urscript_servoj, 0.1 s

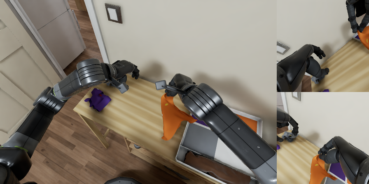R joints 100 39 -82 105 71 -61 65, 527 -47 1133, 6 36 -93, 97 20 14, 0, tips 14 40 125, 24 50 126, 7 47 126, -10 43 56, -22 41 51. L joints 70 31 -43 114 41 -99 45, 519 122 1121, 21 -3 -98, -97 15 -21, 42, tips 15 -18 124, 24 -75 125, 6 -75 125, -10 -41 64, -21 -39 59. Torso joints 312. Base. Camera 182 -123 1613, 50 31 -81, 47 -88 -5
servoj([1.7474, 0.6873, -1.4335, 1.8249, 1.2455, -1.0626, 1.1404]) # right
rq_move(255) # right
set_thumb([0.014, 0.040, 0.125]) # right
set_index([0.024, 0.050, 0.126]) # right
set_middle([0.007, 0.047, 0.126]) # right
set_ring([-0.010, 0.043, 0.056]) # right
set_little([-0.022, 0.041, 0.051]) # right
servoj([1.2276, 0.5393, -0.7549, 1.9869, 0.7207, -1.7318, 0.7894]) # left
rq_move(143) # left
set_thumb([0.015, -0.018, 0.124]) # left
set_index([0.024, -0.075, 0.125]) # left
set_middle([0.006, -0.075, 0.125]) # left
set_ring([-0.010, -0.041, 0.064]) # left
set_little([-0.021, -0.039, 0.059]) # left
set_torso([0.312])
set_base([0.000, 0.000, 0.0000])

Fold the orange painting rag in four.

servoj([1.7476, 0.6871, -1.4334, 1.8245, 1.2464, -1.0628, 1.1400]) # right
set_thumb([0.016, 0.055, 0.119]) # right
set_index([0.022, 0.044, 0.124]) # right
set_middle([0.006, 0.040, 0.122]) # right
set_little([-0.021, 0.041, 0.052]) # right
set_thumb([0.015, -0.018, 0.125]) # left
set_index([0.024, -0.076, 0.126]) # left
set_middle([0.006, -0.076, 0.125]) # left
set_ring([-0.010, -0.041, 0.066]) # left
set_little([-0.021, -0.039, 0.060]) # left
set_base([0.000, 0.000, -0.0002])
